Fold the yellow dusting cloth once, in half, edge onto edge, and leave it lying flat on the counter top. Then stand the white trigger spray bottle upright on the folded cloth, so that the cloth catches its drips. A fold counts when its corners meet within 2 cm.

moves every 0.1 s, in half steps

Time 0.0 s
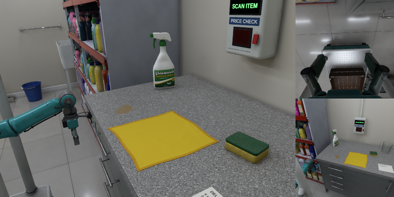C522 R396656507500600500541500409096

R499498499500500500493
R502490486500502497500
R510476466501508493481
R518462443503512489500
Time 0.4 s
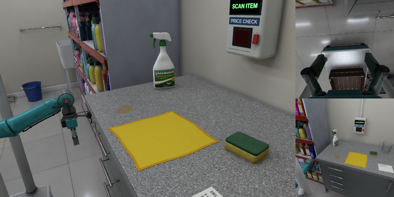C522 R397653502503600501537499407096

R525452424502516486469
R529446417504518484500
R530444413504518482474
R530444410502518483500
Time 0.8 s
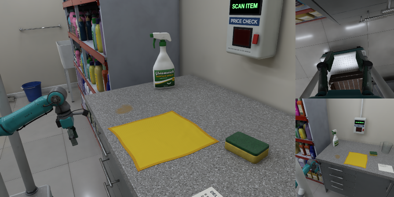C522 R404641483516599503525499403052

R530442410502520483483
R532442411501520482500
R530442413501520482488
R530440413501520482500
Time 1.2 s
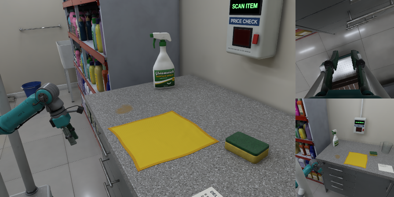C522 R411629464529596503510500400032

R535440414500518483500
R538438417500518483500
R539434418500518483500
R540432420498518484500
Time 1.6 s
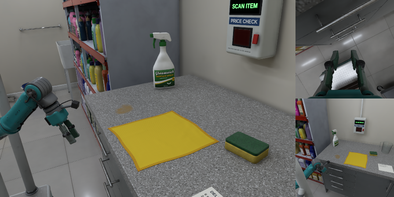C522 R419615446541591499497500400032

R540430423498518484500
R540430423497518483500
R540432423497518483500
R543434425497518486500
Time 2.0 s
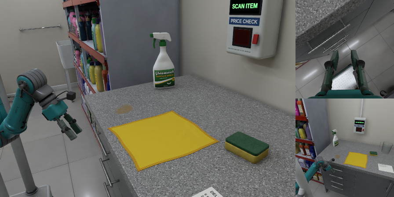C522 R428600429551586492483501401032

R548434427498518487500
R556440429501520490500
R565446435501520493500
R573452440501520496500
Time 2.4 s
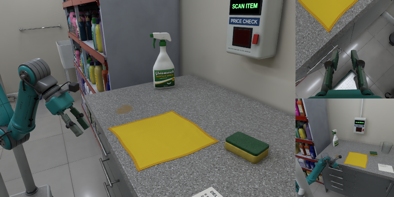C522 R442588414554583485469503405032

R579456446503520497500
R584460447503520500500
R585460448503518500500
R582464446504520501500
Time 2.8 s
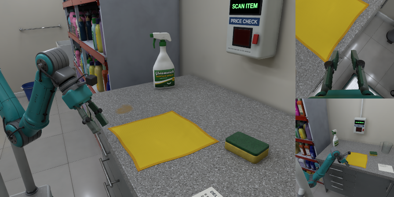C522 R458581403552583480457505410032

R581468441506524503500
R573478440509528505500
R561488439510530510500
R549498439512530511500
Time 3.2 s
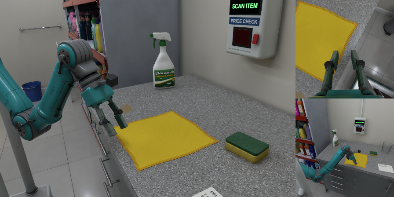C522 R476576388541588476437508423032

R541502440513530512500
R537506441513532512500
R535506443513532512500
R535506445513530512500
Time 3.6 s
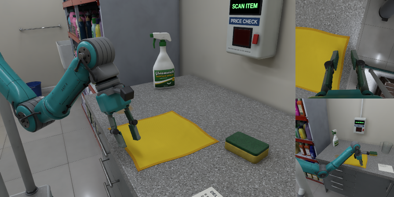C522 R485578374526594478420508441032

R535506445513528512500
R529504455510524512500
R520502467506518508500
R511502483503512503500
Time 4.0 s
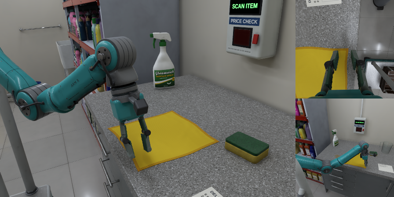C522 R491579365515597482411505455032

R503500494
R499498501500500500500
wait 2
R497498500
R497496500
hold
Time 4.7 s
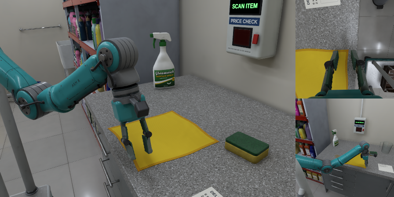C522 R491579365514597482410505456032

R496494502
hold
hold
R497502500
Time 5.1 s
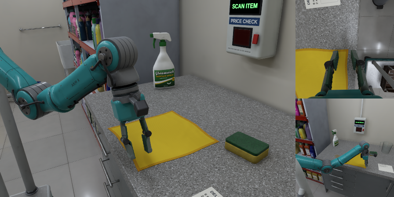C522 R491579365514597482410505456032

R497518500504500504500
R497534500507500510500
R499538499506500511500
R499536499504500510500
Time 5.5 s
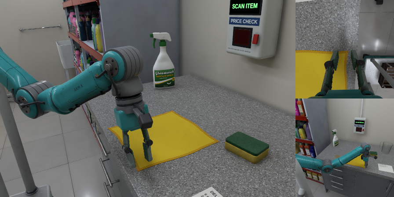C522 R491586365509599486410501456032

R497528500503500506500
R497520500
hold
R497502500
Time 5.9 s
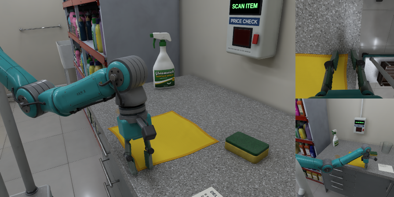C522 R491590365506599487410500456032

hold
R497502500500500500500
R499502501500500500489
R500502503
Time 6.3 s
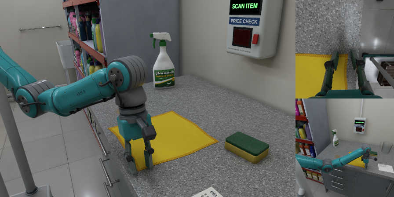C522 R492590365506599488410500456032

R504502504500500500480
R506502506
R507502507500500500475
R507502507
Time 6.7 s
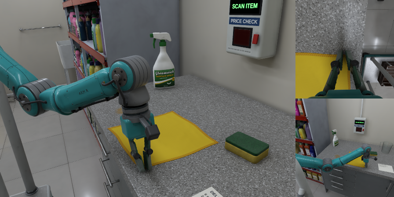C522 R494590366506599488410501456005

R506502506
R504502504
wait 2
R497502503500500500495
hold
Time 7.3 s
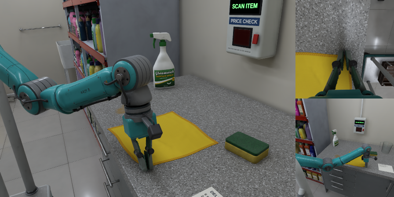C522 R495590366506599488410500456005

hold
hold
hold
hold
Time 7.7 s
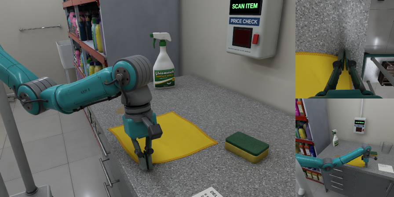C522 R495590366506599488410500456002

R499498501
R510484507497500497500
R524466512497500492500
R539448520497500489500
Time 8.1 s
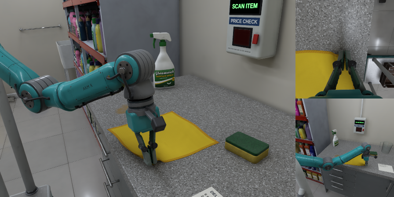C522 R499586368510599487410503456002

R549440527497500486500
R557442532495500485500
R565448537495498485500
R569462541497498483500
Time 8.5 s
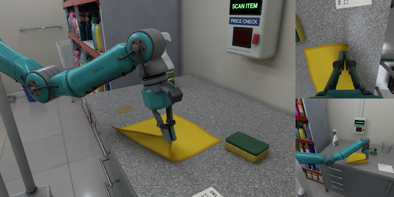C522 R513575375521596484411511455002

R572472541497500483500
R570482539497500483500
R560488535495500485500
R535494522
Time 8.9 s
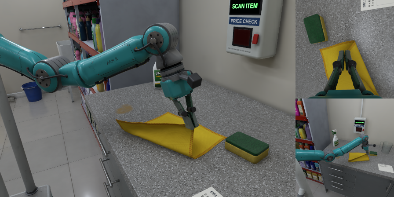C522 R526572382530594482413519455002

hold
hold
hold
hold
hold
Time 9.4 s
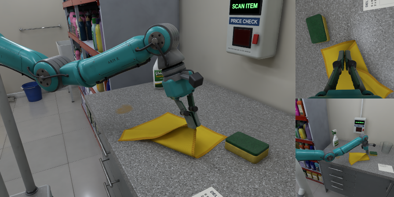C522 R528572383531593481413520455002

R499496501
hold
hold
hold
R502498504500498497500
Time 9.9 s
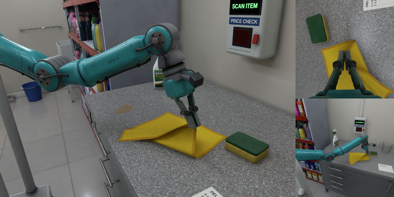C522 R528572383531593481413520455002

R529500513497494494500
R560502527496488490500
R572506535491484486500
R570512536491482483500
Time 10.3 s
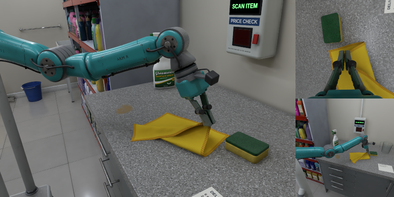C522 R541574389539590481419524446002

R559518537491482483500
R540518533491484483500
R520512522494490489500
hold
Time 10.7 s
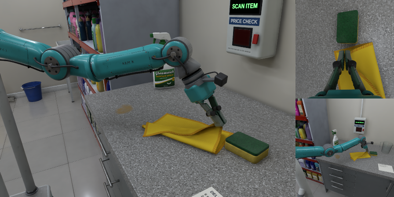C522 R549578395549585480427527438002

hold
hold
R497496500
hold
hold
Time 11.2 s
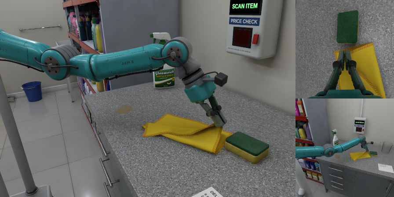C522 R549578395549585480427528438002

R512498511493490490500
R526500522487482482500
R530500526487482479500
R529498522488484480500
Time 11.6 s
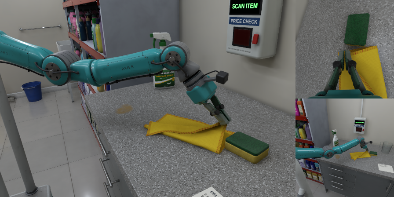C522 R554578398559578480436530429002

R514500514493490487500
R503496506
hold
hold
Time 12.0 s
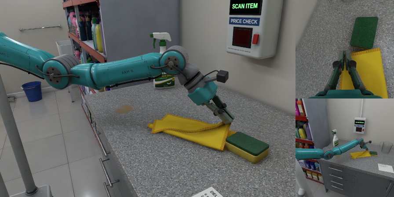C522 R556579400564574480441531425002

hold
hold
R500498506504506493500
R503502508508514486500
R507514510511516483500
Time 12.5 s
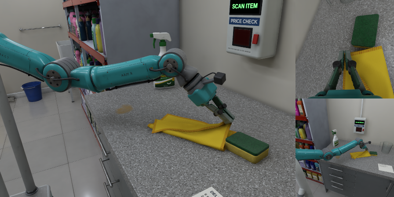C522 R557580401567571479439538431002

R509524508511516483500
R509530505505510489500
R506530503501504496511
R501518501
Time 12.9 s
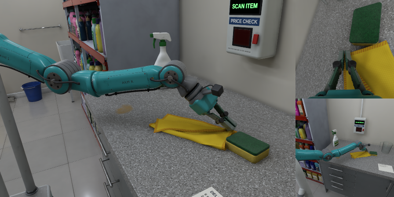C522 R559587402570567477437544436002

R499504501
hold
hold
hold
R499496501
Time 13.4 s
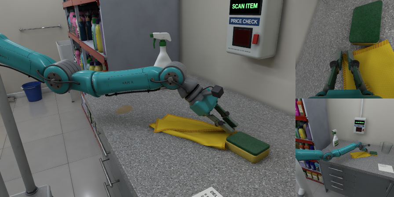C522 R559587402570567477437544436013

R504496510
R513494518
R519494524
R520492522500500500507
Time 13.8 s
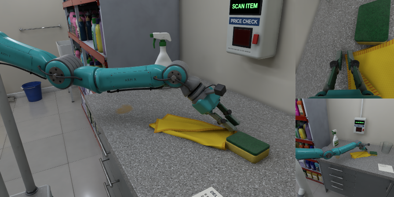C522 R562587405570567477437544436013

R513474515
R500456506500498500514
R475452503497496506500
R449458504497496511517
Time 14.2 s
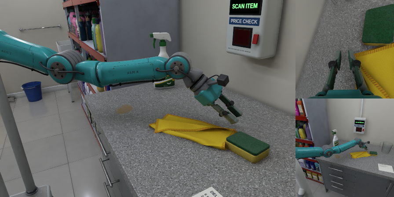C522 R562580407570568478437543435025

R424470505498494517500
R407482505496490521500
R400494504494490524500
R400500504494490524500
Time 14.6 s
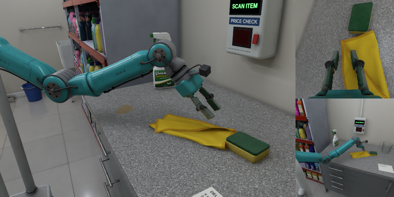C522 R547576408562576479436533431031

R400504504496490524500
R400506504495490526500
R398508505495490526500
R400508504495490526500
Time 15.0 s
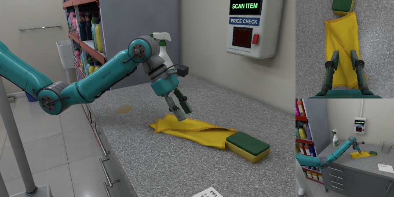C522 R522577409548586480437517424031

R404506502495492523500
R411506504495492523500
R431504503496494518500
R451502503498496514500
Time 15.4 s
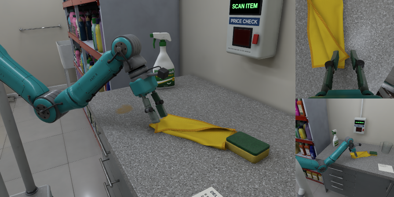C522 R505579410537591479440506420031

R473500502
hold
R497498500
hold
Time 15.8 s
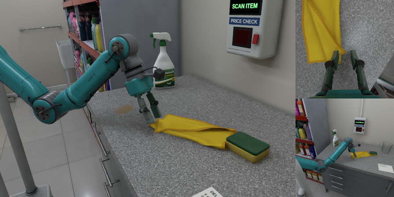C522 R501579410533592479441503419031

R497500500501500501500
R497516494507502507500
R496532490514502511500
R494538489516502512500
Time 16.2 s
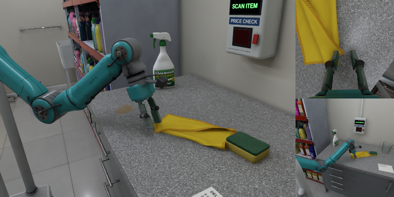C522 R500585409527595486440505420031

R496534490514504511500
R497526494
R499518499503500500491
R499510504
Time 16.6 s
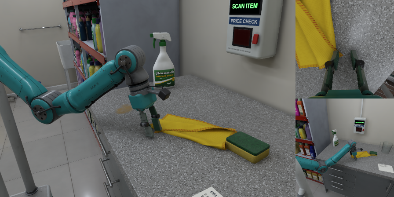C522 R500590408524597490438507421031

R502504507500500500482
R504504510
R506504511500500500478
R507504513
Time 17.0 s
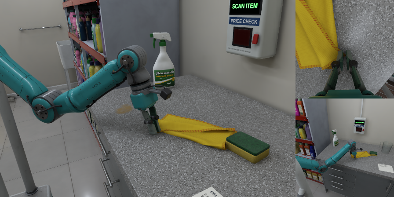C522 R501590409523597490438506422007

R506502511501500499497
R503502508
R500500503501500499508
hold
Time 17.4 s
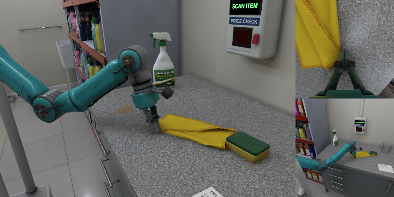C522 R502590411523597490438507421000

R497500500500500500500
hold
hold
hold
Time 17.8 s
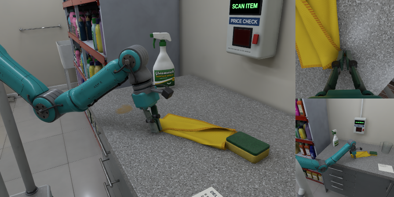C522 R502590411523597490439507421006

R497502497500500500495
hold
hold
hold
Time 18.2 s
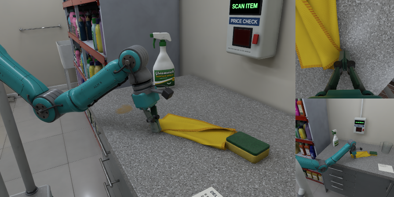C522 R502590411523597491439507421000

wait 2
R497498500
R499488504499496499500
R502474507499490499500
R505460515497486497500
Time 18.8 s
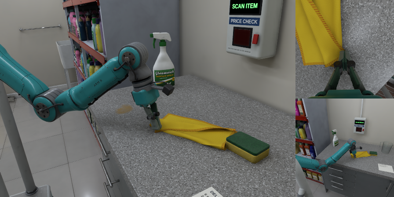C522 R503587412524597491443507418000

R508452527497484494500
R512452536496482493500
R514456544496480493500
R514466544498484493500
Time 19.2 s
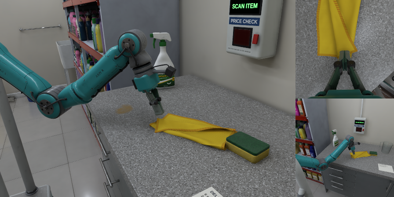C522 R506578420530595492455507411000

R509478534498488493500
R505488518
R500494506
hold
hold
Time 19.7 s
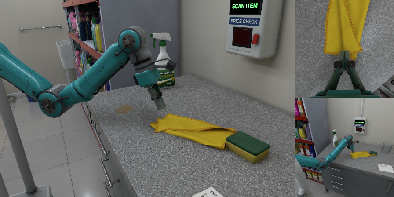C522 R507576424533594493459507409000

R491506486497506503500
R485516469494514506500
R479524455492520509500
R476526450490524510500
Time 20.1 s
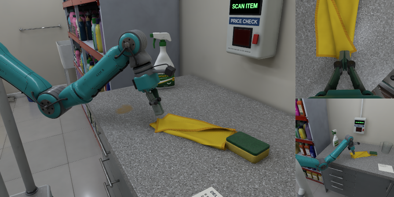C522 R506579419529595488452503412000

R479526455492522509500
R482526464494518506500
R487524476496510504500
R491522489497506503500
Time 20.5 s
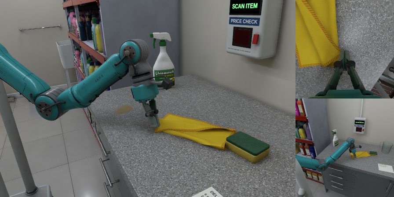C522 R502585410521596479440496420000

R494520497
R497518497
R498510490
R497500483
